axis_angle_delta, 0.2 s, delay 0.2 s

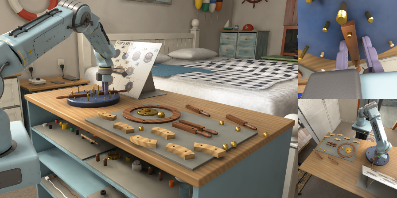R 575 400 39, 0 0 -100, 8 100 0, 26. Base. Camera 95 -767 332, 51 82 -25, 85 -53 1

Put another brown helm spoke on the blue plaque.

position: 0.0 -0.3 1.6; rotation: -0.11 -0.99 0.06 0.1
base: 0.0 0.0 0.0
